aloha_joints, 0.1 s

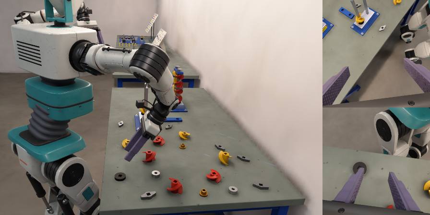R joints 54 109 -95 131 -74 69 -126, 101 -348 79, -40 39 -83, 70 72 1, 58. L joints 113 66 -91 101 -57 92 -49, 421 250 349, 0 -42 -91, -100 0 0, 128. Torso joints 366. Base. Camera -541 -990 629, 74 57 -37, 62 -78 5
[1.971, 1.153, -1.583, 1.767, -0.990, 1.604, -0.858, 1.00, 0.946, 1.902, -1.653, 2.280, -1.297, 1.208, -2.193, 0.45, 0.366, 0.000, 0.000, 0.000]

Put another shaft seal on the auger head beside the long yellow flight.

[1.971, 1.152, -1.584, 1.766, -0.991, 1.604, -0.857, 1.00, 0.882, 1.980, -1.747, 2.293, -1.339, 1.115, -2.296, 0.45, 0.366, 0.000, 0.000, 0.000]
